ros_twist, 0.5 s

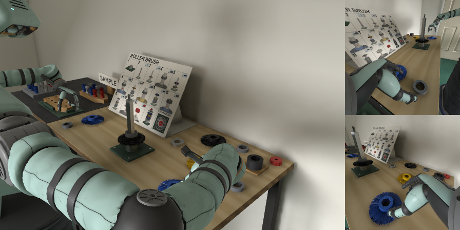R 459 -311 70, -21 60 -77, 94 34 0, 42, tips 13 2 104, 13 76 106, 6 37 62. L 435 402 63, -42 -49 -76, -77 64 0, 42, tips 13 -2 104, 13 -76 105, 5 -37 62. Base. Camera -31 -766 537, 63 67 -39, 73 -68 0

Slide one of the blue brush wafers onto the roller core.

right_twist: {linear: {x: -0.009, y: 0.024, z: -0.027}, angular: {x: 0.00, y: 0.00, z: 0.00}}
right_gripper: {position: 0.042}
right_thumb: {thumb_x: 0.000, thumb_y: 0.000, thumb_z: 0.000}
right_index: {index_x: 0.000, index_y: 0.000, index_z: 0.000}
right_middle: {middle_x: 0.000, middle_y: 0.000, middle_z: 0.000}
left_twist: {linear: {x: 0.000, y: 0.000, z: 0.000}, angular: {x: 0.00, y: 0.00, z: 0.00}}
left_gripper: {position: 0.042}
left_thumb: {thumb_x: 0.000, thumb_y: 0.000, thumb_z: 0.000}
left_index: {index_x: 0.000, index_y: 0.000, index_z: 0.000}
left_middle: {middle_x: 0.000, middle_y: 0.000, middle_z: 0.000}
cmd_vel: {linear: {x: 0.000, y: 0.000}, angular: {z: 0.000}}
